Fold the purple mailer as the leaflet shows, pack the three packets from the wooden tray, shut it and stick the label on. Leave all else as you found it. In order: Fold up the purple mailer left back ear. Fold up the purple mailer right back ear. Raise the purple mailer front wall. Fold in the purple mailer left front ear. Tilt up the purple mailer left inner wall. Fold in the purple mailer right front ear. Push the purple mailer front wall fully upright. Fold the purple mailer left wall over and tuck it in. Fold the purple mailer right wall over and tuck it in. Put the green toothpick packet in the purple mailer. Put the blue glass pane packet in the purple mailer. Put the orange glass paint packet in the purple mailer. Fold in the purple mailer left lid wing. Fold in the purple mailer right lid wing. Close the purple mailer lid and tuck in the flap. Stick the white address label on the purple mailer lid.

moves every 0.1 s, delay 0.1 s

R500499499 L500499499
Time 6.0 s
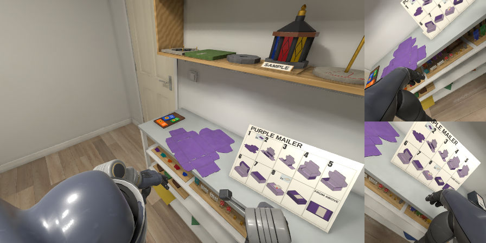C532 R561637307500600500572500570096t515488623i521606624m504606625r487607622l472604602e548637230 L477641336500600500428500431096t515512623i521394624m504394625r487393622l472396602e476645274 E546532

hold
Li501500500r500511501l500502501
R500500498 Li502500500m501500500r500542494l502524507
Li502500500m502500500r502563467l506554496
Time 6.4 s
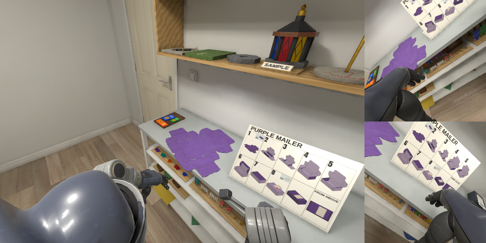C532 R561637307500600500572500570096t515488623i521606624m504606625r487607622l472604602e548637231 L477641336500600500428500431096t515512623i522395624m504394625r487401622l472398603e476645274 E546532

Lr503550448l507561468
Lr502523457l505538455
Ll501511465
Ll500500486
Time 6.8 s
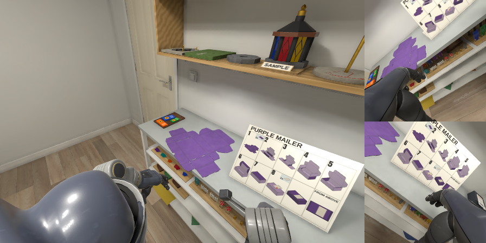C532 R561637307500600500572500570096t515488623i521606624m504606625r487607622l472604602e548637230 L477641336500600500428500431096t515512623i523394624m506394625r490460572l479463570e476645274 E546532

Lr500500498l501500497
Lr500500498l501500498
Ri501500500r500489501l500498501 Lr500500498
Ri502500500m501500500r500458494l502476507 Lr500500498
Ri502500500m502500500r502437467l506446496 Ll500500499
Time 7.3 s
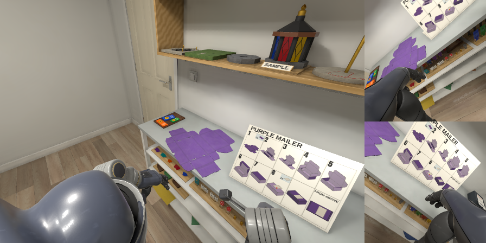C532 R561637307500600500572500570096t515488623i522605624m504606625r487599622l472602603e548637231 L477641336500600500428500431096t515512623i523394624m506394625r490461568l479462561e476645274 E546532

Rr503450448l507439468
Rl505462455 Lr500499499l500499499
Rl501489465
Rl500500486 Lr500499499
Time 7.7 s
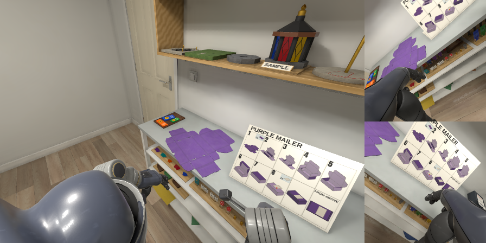C532 R561637307500600500572500569096t515488623i523606624m506606625r490540572l479537570e548637230 L477641336500600500428500431096t515512623i523394624m506394625r490460567l479461560e476645274 E546532

Rr500500495l501500495
R500502499l501501496 L500502498e500503499
R500509499r500501497l500501497e500510500 L500509498e500510499
R500518499e500518499 L500517499e501517499
